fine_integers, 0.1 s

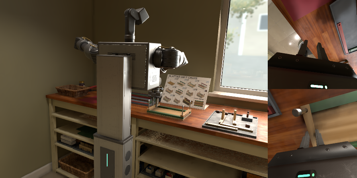R 494 5 46, 1 0 -100, -4 -100 0, 21. L 434 454 210, 0 0 -100, 70 -72 0, 33. Base. Camera -1082 -676 515, 86 48 -19, 49 -87 3
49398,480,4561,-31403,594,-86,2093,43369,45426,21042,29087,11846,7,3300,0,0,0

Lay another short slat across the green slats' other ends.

49466,364,4545,-31367,594,40,3293,43437,45401,21049,29091,11848,-3,3300,-2,0,0
